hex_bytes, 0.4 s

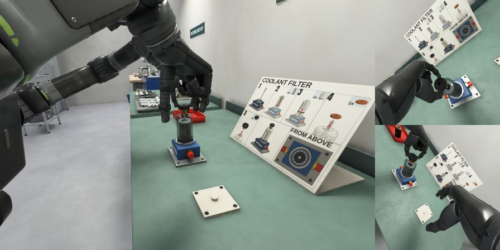R -10 94 377, 0 100 0, 68 0 73, 83, tips 15 -3 125, 24 96 126, 6 96 125, -10 40 66, -21 39 60. L -17 132 629, 0 100 0, -96 0 -29, 21, tips 9 -22 124, 22 -72 126, 6 -44 70, -10 -42 62, -22 -41 56. Camera 1183, -1 32 95, 100 3 0

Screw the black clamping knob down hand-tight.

8038017FF8008008002038008008008008008008008008008008008008008008007FC801800800800800B4785682F8017B67CD801800800800800800800800800800
